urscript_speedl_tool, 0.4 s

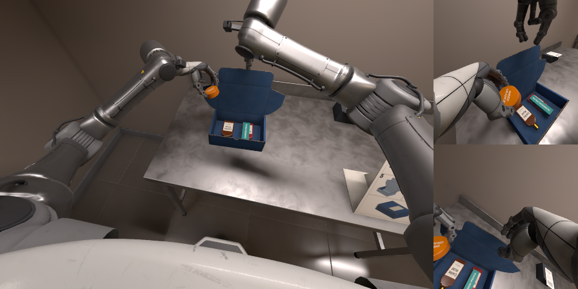R 115 327 597, 1 100 9, 17 -10 98, 30, tips 15 28 134, 26 73 135, 7 74 135, -11 44 71. L -28 427 573, 46 87 -16, -50 11 -86, 49, tips 13 -19 134, 26 -85 135, 6 -84 135, -11 -47 60. Base. Camera 676, 0 82 58, 100 0 0

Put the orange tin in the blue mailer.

speedl(in_tool([0.003, 0.001, 0.000, 0.00, 0.00, 0.00]), a=5) # right
rq_move(182) # right
set_thumb([0.000, 0.000, 0.000]) # right
set_index([0.000, 0.000, 0.000]) # right
set_middle([0.000, 0.000, 0.000]) # right
set_ring([0.000, 0.000, 0.000]) # right
speedl(in_tool([-0.102, 0.034, -0.035, 0.18, 0.35, -0.55]), a=5) # left
rq_move(171) # left
set_thumb([0.000, 0.000, 0.000]) # left
set_index([0.000, 0.000, 0.000]) # left
set_middle([0.000, 0.000, 0.000]) # left
set_ring([0.000, 0.000, 0.000]) # left
set_base([0.000, 0.000, 0.000])
